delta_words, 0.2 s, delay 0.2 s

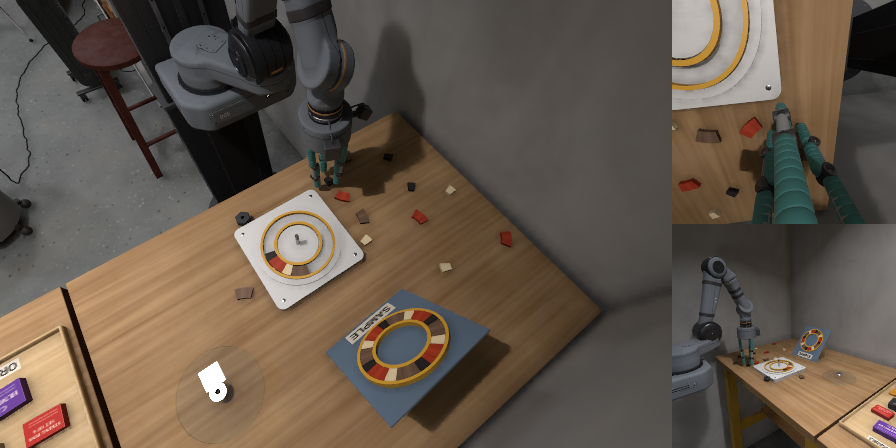R -11 647 463, 0 100 0, -95 0 30, 36. Base. Camera 681, 2 89 46, 100 -2 0

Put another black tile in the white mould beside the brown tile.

R down 3 near 1 tipaway 0 B500500500
